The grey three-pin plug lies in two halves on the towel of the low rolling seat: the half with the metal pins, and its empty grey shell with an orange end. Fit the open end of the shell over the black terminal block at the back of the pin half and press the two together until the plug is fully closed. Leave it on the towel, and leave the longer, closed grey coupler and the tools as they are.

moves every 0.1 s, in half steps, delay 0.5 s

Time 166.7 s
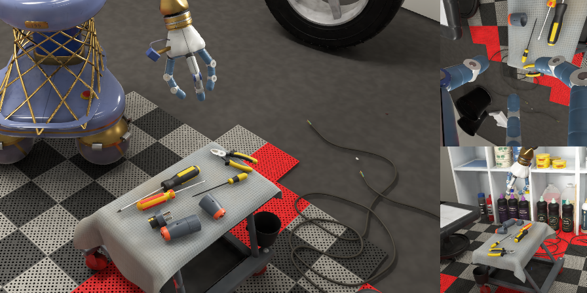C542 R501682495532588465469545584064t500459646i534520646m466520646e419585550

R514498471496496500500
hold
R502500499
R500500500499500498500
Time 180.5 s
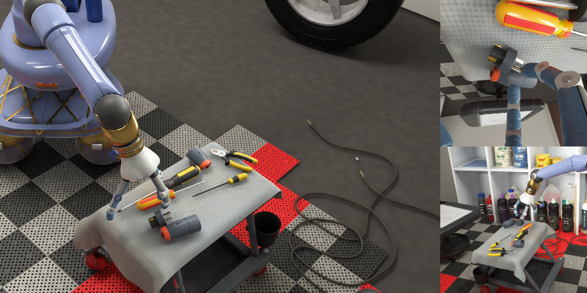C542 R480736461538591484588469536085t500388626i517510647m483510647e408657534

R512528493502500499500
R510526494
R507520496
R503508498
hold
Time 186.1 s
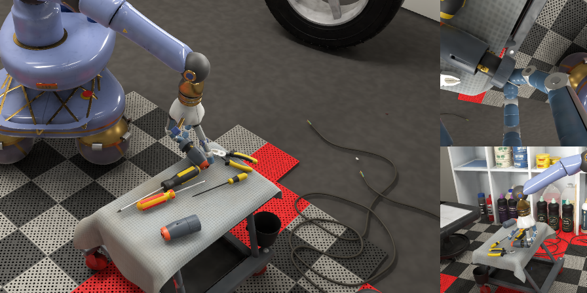C542 R492743525490599510431486571067t500388626i506499641m494499641e428651547

hold
hold
hold
Rt500510509
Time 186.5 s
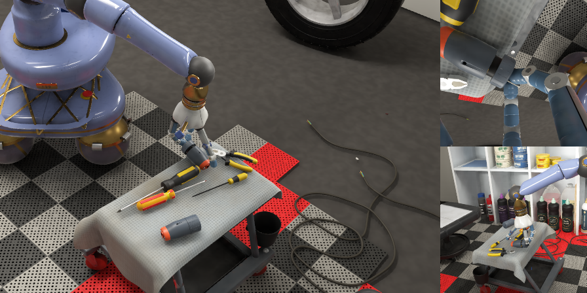C542 R494744523489599512431484571067t500388626i506499641m494499641e431656548

R500500500t500520515
Rt500518514
Rt500521512
Rt500522510
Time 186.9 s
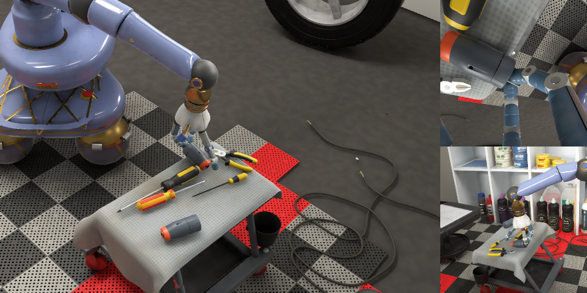C542 R495744523488599512431483571067t500388626i506499641m494499641e432657548

Rt500522509
Rt500523508i487497492m513496492
Rt500523507i487494491m513494491
Rt500526508
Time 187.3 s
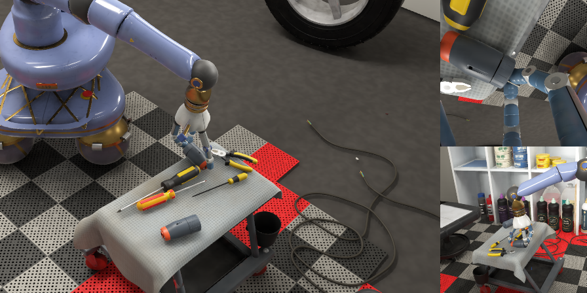C542 R495744523488599512431483571053t500409642i506499641m494500641e432657548

Rt500527507m513492491
Ri488491491
hold
hold
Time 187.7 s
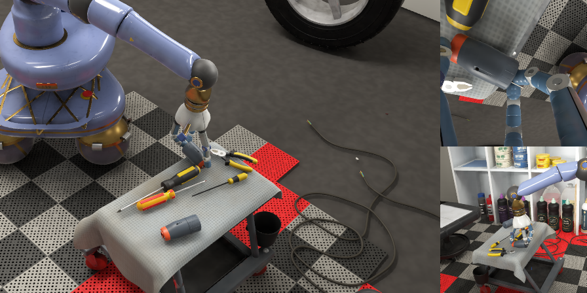C542 R495744522488599511431484571050t500416646i506504642m494504643e432657548

R498504504504500502500t500502498
Rt500501497
Rt500503499i488491491
R500500500t500507501i488494492m512494492
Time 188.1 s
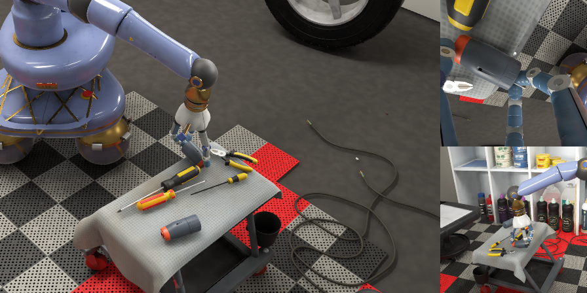C542 R495744522489599511431484571050t500418647i506506643m494506643e431657548

hold
Rt500507501
hold
hold
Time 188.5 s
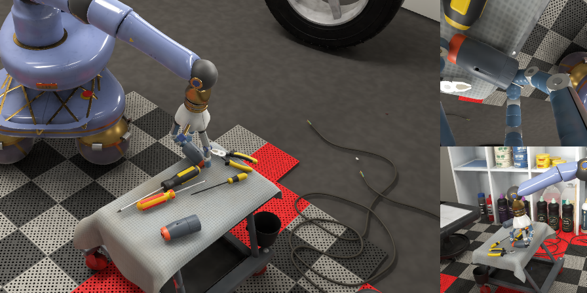C542 R495744523488599512431483571051t500413642i506502642m494502642e432657548

hold
R500480500
R499460498498502501500
R498442485496514500500
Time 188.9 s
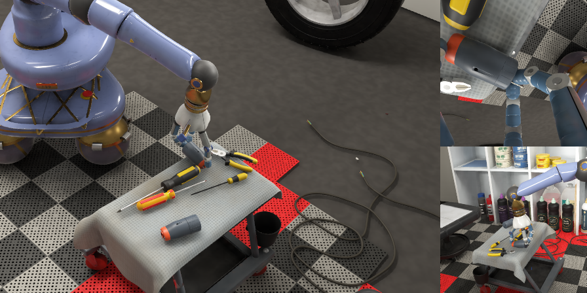C542 R495744523488598513431482571051t500413641i506502642m494502642e432658548

R496436468490530499500
R492454449486546499500
R490480439483556498500
R490494439484560496500
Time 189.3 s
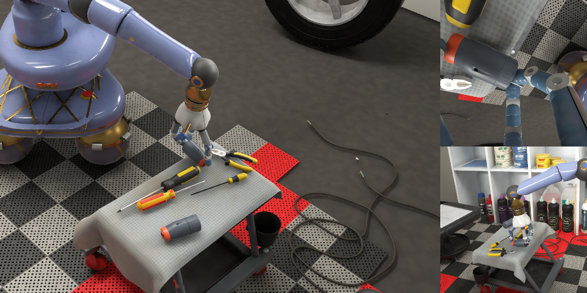C542 R495740522488598512432483571051t500413640i506502642m494502642e431655548

R491498443483562494500
R493500447482562492500
R492498449483562491500
R493498451485562490500
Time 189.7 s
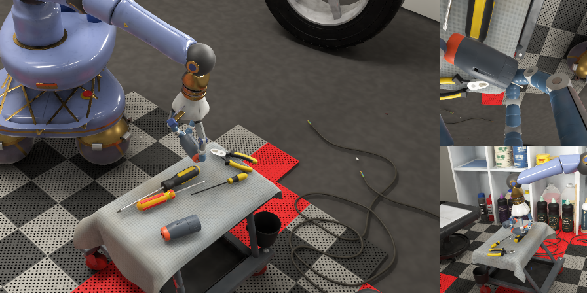C542 R494731512492599506458491590051t500413640i506502642m494502642e430651548

R494500453486562487500
R494500453487562485500
R493500451487562485500
R493500451488562484500
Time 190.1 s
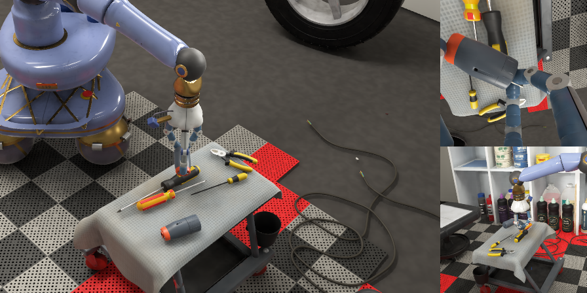C542 R492730500498600496504504600051t500413640i506502642m494502642e427649547

R491498448490560483500
R490498441491560480500
R491502436491560480500
R490510430494552481500
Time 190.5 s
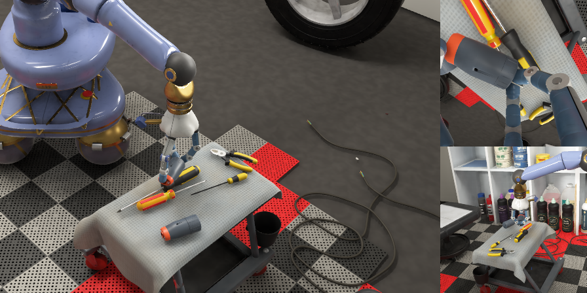C542 R491730489504599486550510586051t500413640i506502642m494502642e426648547

R489522433496540484500
R493530451497524490500
R496530472
R499518489497502499500
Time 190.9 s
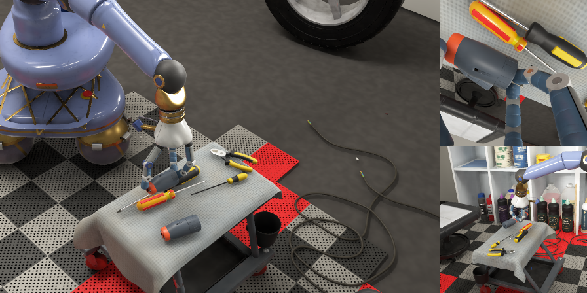C542 R489730476509597476584505554051t500413640i506502642m494502642e425650545

R501506497497500499500
hold
hold
R500512500
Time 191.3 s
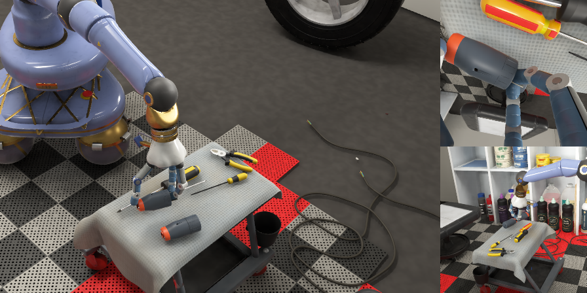C542 R488736465512595473593499537051t500413640i506502642m494502642e426662542

R500526500
R500532500
R500532500
R500526500
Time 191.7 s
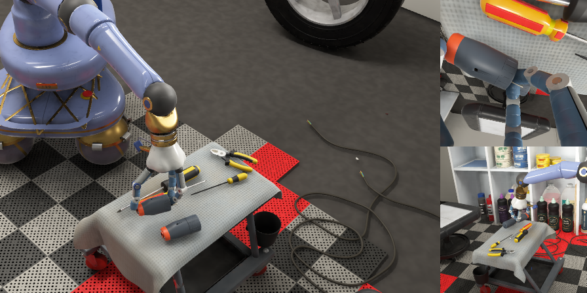C542 R488737465512595472593499537051t500413640i506502642m494502642e426662542

R500518500
R500508500
R500502500
hold
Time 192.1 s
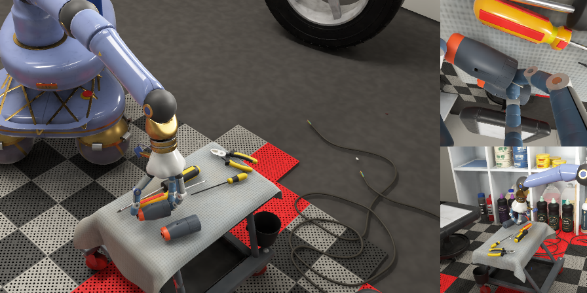C542 R488743465512595472593499537051t500413640i506502642m494502642e427666542

hold
Rt500499501i506504501m495503500
Rt500493498i506504500m494504500
Rt500490495i506504499m494504499
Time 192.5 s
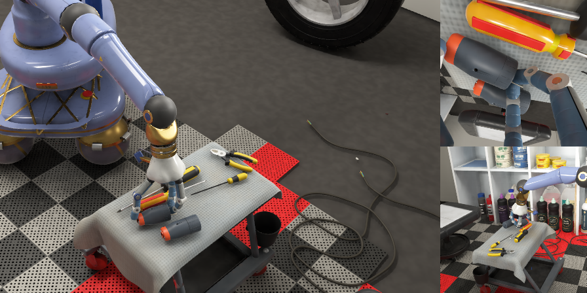C542 R488746465512595471593499537051t500413640i506502642m494502642e427667542

Rt500489494i507503499m493504499
Rt500491495i511507503m490506502
Rt500496499i508506505m492505504
Ri503503504m496503504
Rt500499501i501501503m499501503
Rt500498500
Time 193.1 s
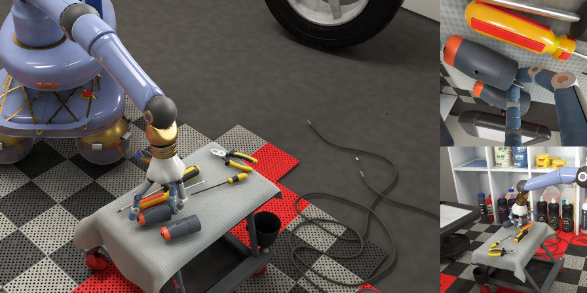C542 R488746465512595471593499537065t500405637i512506641m489506641e427667542

Rt500497499i500500501
Rt500494496
Rt500493495
Rt500493495
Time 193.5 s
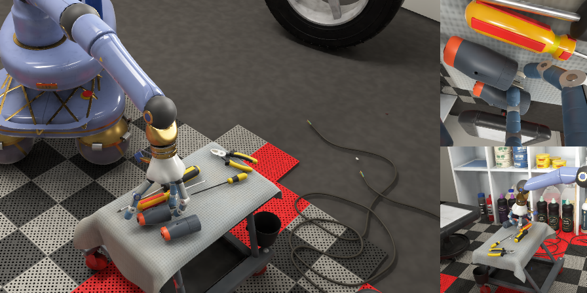C542 R488746465512595471593499537082t500399635i520511645m480511645e427667542

R499492503t500497497
R497478506t500500499
R495458515t500501501
R492438523t500499500
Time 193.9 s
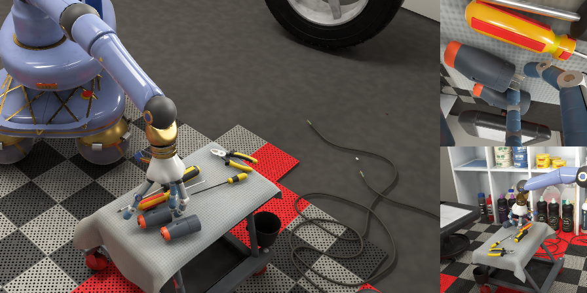C542 R488746465512595471593499537086t500393632i520511647m480511646e427667542

R486424531e471412510
R474422540
R467426542
R465432543
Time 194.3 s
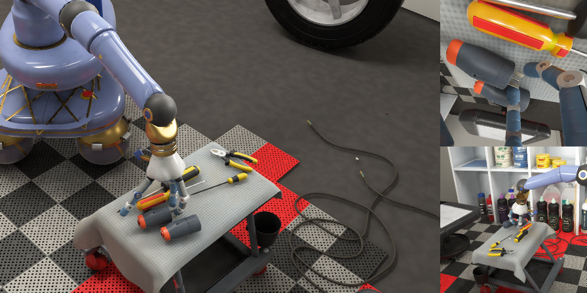C542 R487743466512595471593499537088t500389629i520511647m480511646e425661542

R468446537
R476462527
R486478515
R494490506
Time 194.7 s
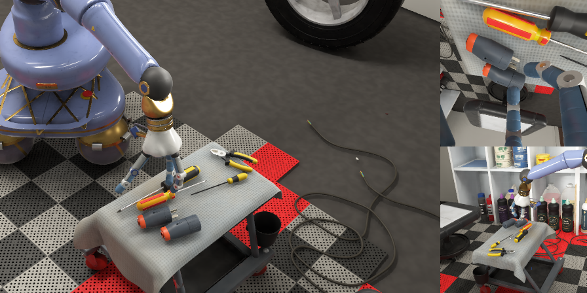C542 R483727473513595471593499536089t500389628i520511647m480511646e418640546

hold
hold
hold
hold
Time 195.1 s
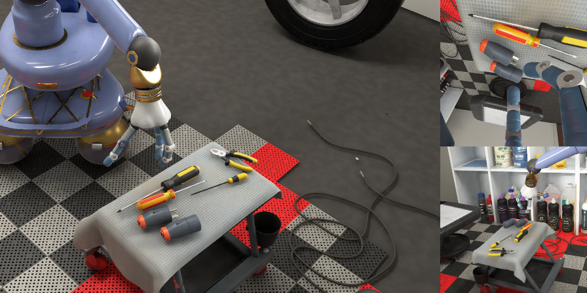C542 R477717479513595471593498536089t500388628i520511647m480511646e412628550

hold
hold
hold
hold
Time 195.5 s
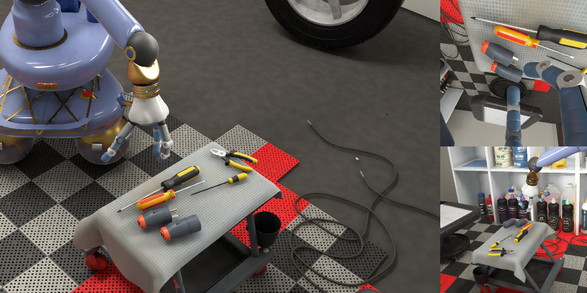C542 R476716480512595472593499536089t500388628i520511647m480511646e412628550

hold
hold
hold
hold
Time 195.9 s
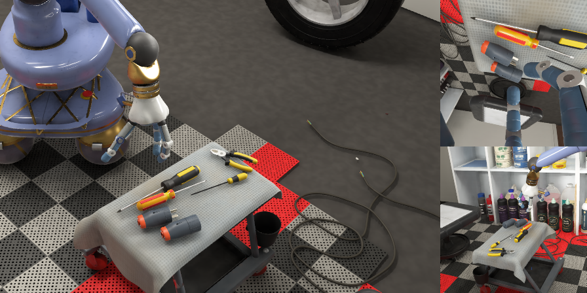C542 R476716480512595472593499536089t500388628i520511647m480511646e412629550

hold
hold
hold
hold
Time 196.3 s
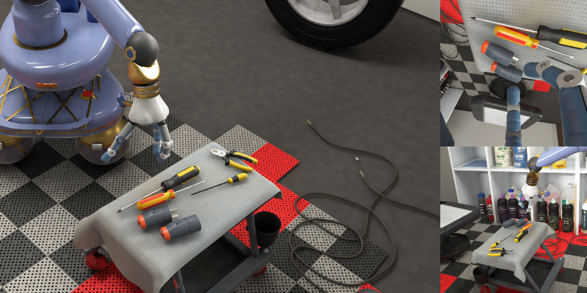C542 R476716480512595472593499536089t500388628i520511647m480511646e412629550

done
